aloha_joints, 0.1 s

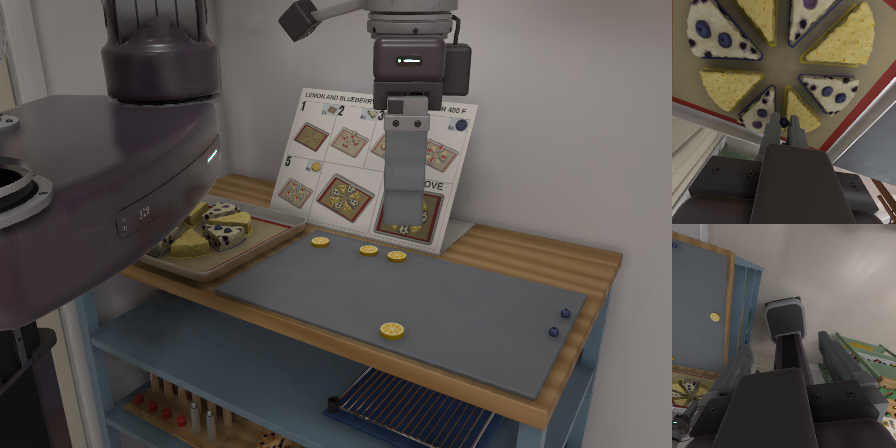R joints -28 10 18 114 0 37 28, 347 -33 325, 0 0 -100, 0 -100 0, 94. L joints 113 42 45 76 3 16 -38, -83 534 77, 2 -1 -100, 98 -21 2, 14. Torso joints 880. Base. Camera 342 -503 480, -10 92 -37, 99 11 -1
[1.973, 0.737, 0.794, 1.334, 0.046, 0.287, -0.661, 0.15, -0.490, 0.177, 0.322, 1.990, 0.003, 0.654, 0.488, 1.00, 0.880, 0.000, 0.000, 0.000]

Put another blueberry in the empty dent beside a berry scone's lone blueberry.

[2.072, 0.752, 0.790, 1.323, 0.001, 0.282, -0.717, 0.13, -0.491, 0.178, 0.322, 1.989, 0.001, 0.654, 0.490, 1.00, 0.880, 0.000, 0.000, 0.000]
